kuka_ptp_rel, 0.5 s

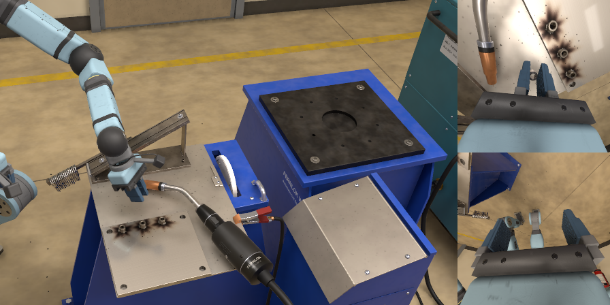R joints 75 40 -65 99 -100 106 -124, 609 -233 301, 0 0 -100, 0 -100 0, 94. L joints 53 19 -62 75 34 -78 54, 733 126 63, 41 3 -91, 9 -100 0, 16. Torso joints 230. Camera 1329 -781 1175, -27 70 -66, 90 43 9

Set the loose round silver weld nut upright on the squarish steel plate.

R: PTP_REL {A1 -0.05, A2 0.08, A3 0.02, A4 0.00, A5 0.01, A6 -0.06, A7 -0.08}
L: PTP_REL {A1 1.11, A2 -1.60, A3 0.09, A4 -2.17, A5 0.28, A6 0.03, A7 -1.05}
L: GRIP(0.0)
